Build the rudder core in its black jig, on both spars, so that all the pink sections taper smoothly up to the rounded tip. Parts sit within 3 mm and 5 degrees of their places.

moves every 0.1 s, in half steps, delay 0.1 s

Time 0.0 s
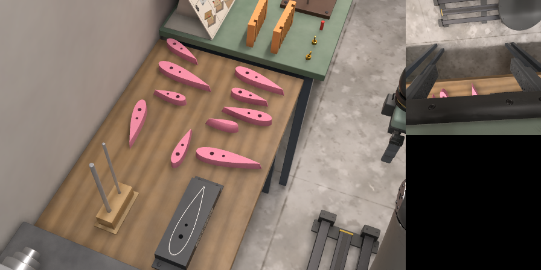C554 R600720406499600498460498408110e571637322

hold
R492500500500502500500
R478502500500506500500
R457504500500508500500
R439506502500512500497
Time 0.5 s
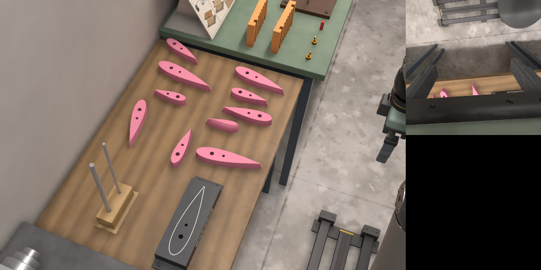C554 R595721406499600498457497410110e570637321

R425508505500516500500
R415508504500518500500
R411508505500520500500
R410508508500520500500
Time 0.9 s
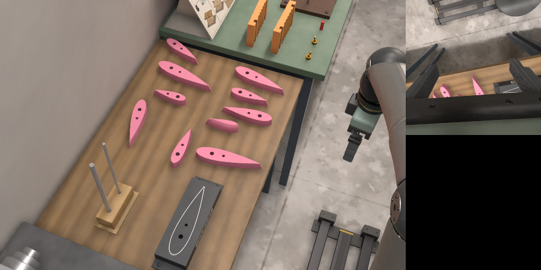C554 R577722406499600498444498417107e568637320

R410508508500518502500
R409508504500518502497
R409506502500520500500
R407506504500520500500
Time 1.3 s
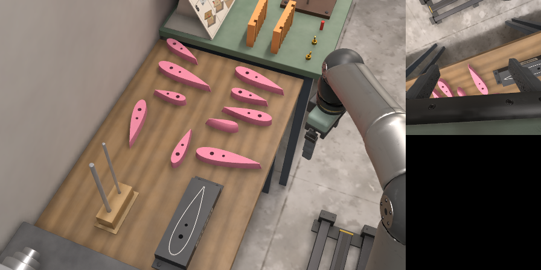C554 R556724407499600498432498426104e564637321

R407506504500518502500
R407508504500518502497
R409506504500520500500
R411504505500520500500
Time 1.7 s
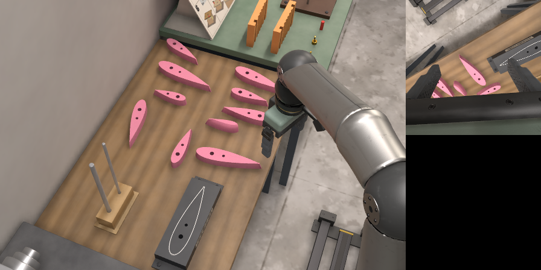C554 R536726408498600499422498437101e559638325

R421504503500516500500
R435504503500514502500
R451502501500510502500
R465502501500506500500
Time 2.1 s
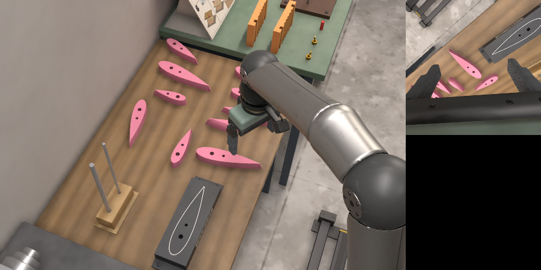C554 R521726409498600499416498446101e554640329

R480502500500504500500
hold
R500500500
hold
R500500500500500500497
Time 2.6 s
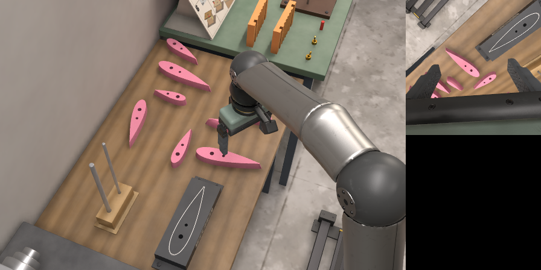C554 R518727409498600499415498448101e553640330

R494500499500504500507
R484502499500508500496
R467502500500514500500
R453502501500520500495
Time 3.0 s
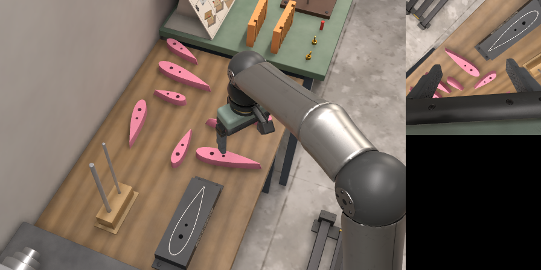C554 R516727409498600499412498452094e551641331

R443502499500524500500
R435504499500528500495
R427504500500530502500
R421506503500530502494
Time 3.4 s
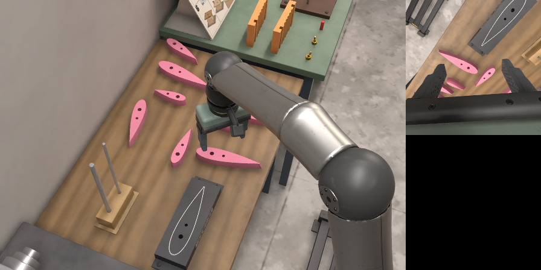C554 R502727408498600499405498470084e545644335

R421506503500530500500
R419508504500530500494
R417508502500528500500
R415508503500528502495
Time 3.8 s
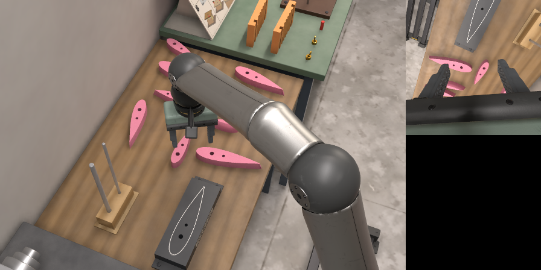C554 R484729409498600500400498493072e534649340

R415506503500528502500
R417506502500528500494
R417508502500526500500
R415508504500524502494
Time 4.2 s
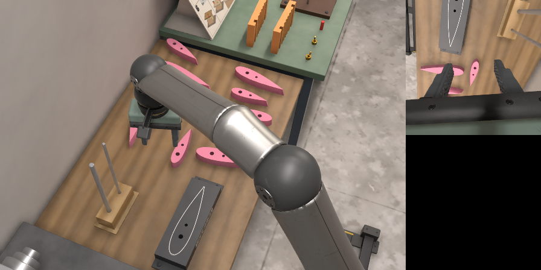C554 R465730409498600500401498515061e522658344

R415508504500524502500
R414510507500522500497
R422510505502518500500
R436510505502516500500
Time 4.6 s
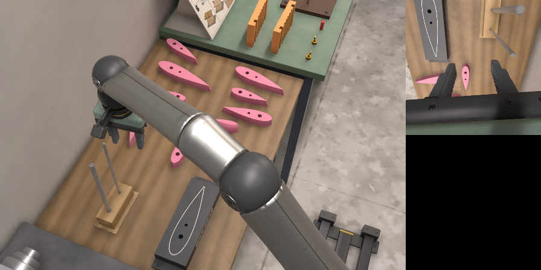C554 R445732410498600500405498532052e509672349

R454506503500512502500
R470508502500506502500
R485504499500504500500
R494502499500502500503
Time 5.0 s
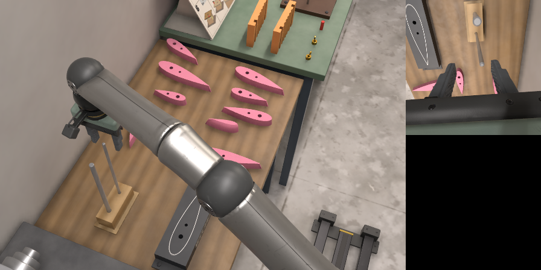C554 R436734411498600501408497540052e503681352

hold
R500500500500500500495
hold
hold
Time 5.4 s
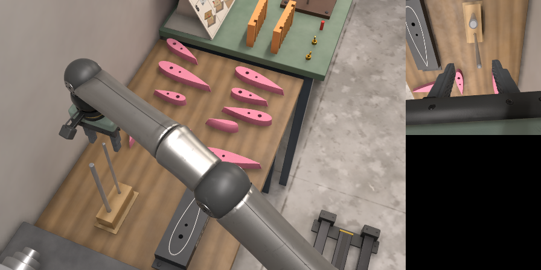C554 R436734411498600501409498540050e503681352

R500502502500498500497
R499510504498498500500
R497520507498500502491
R497532507498500502500
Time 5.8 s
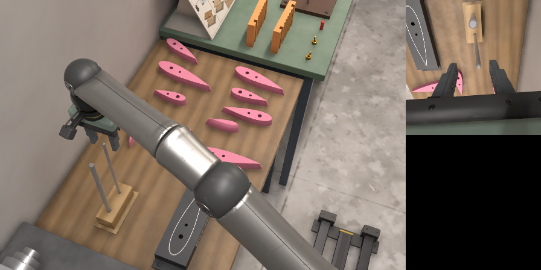C554 R436736411498600500408498540038e503682353

R497540507498500500492
R497544505498500500500
R498540502498500500496
R500528500
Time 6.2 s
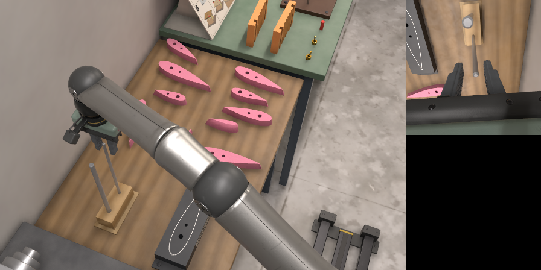C554 R435744412497600499408498540026e502684354

R500522498
hold
hold
hold
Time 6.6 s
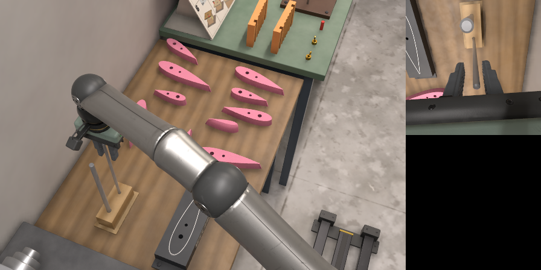C554 R435748412497600499408498540026e502684354

hold
R500500500500500500474
hold
hold
hold
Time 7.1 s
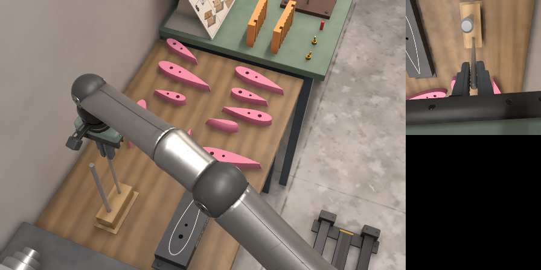C554 R435748412497600499408498540007e502684354

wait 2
R500498500
R500494502
R500490502
R500488502
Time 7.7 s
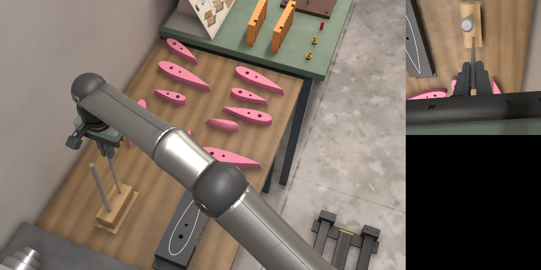C554 R435747412497600498408498540007e502685354

R500488500
R500488500
R500488502
R500490502
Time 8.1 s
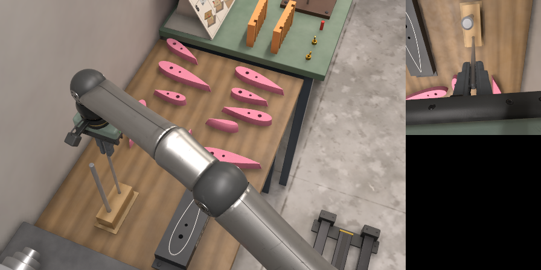C554 R435744412497600498408498540007e502685354

R500490502
R500488500502500500500
R500488500
R498488500
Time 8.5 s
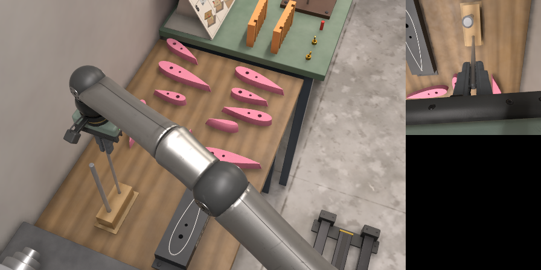C554 R435742412497600499408497540007e502684354

R498488502
R500490502
R500488500
R500488500
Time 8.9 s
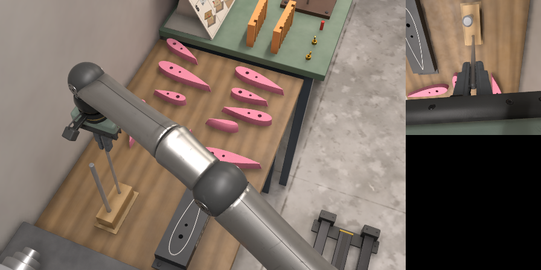C554 R435740413497600498408498540007e502685355

R500488502
R500488502
R500488502
R500490500
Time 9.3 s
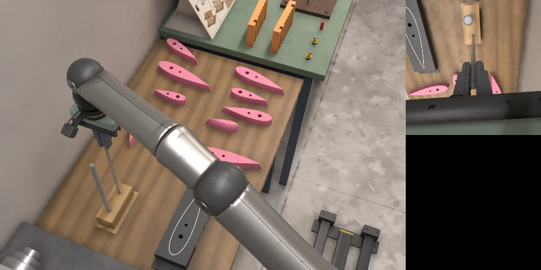C554 R435737413497600499408497540007e502685355

R500490500
R500488500
R500488500
R502490500
